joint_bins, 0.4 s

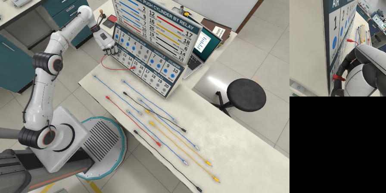R joints -27 60 43 -72 122 77, 713 202 64, -8 0 -100, -3 -100 0, 0, tips 23 52 154, 26 80 155, 9 64 90, -14 60 80, -31 60 72. Torso joints 474. Base. Camera 381 -460 892, 24 26 -93, 64 -76 -5

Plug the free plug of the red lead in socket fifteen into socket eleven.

128 128 127 127 129 127 0 128 129 128 128 128 129 128 128 127 128 128 128 128 128 128 128 128 128 128
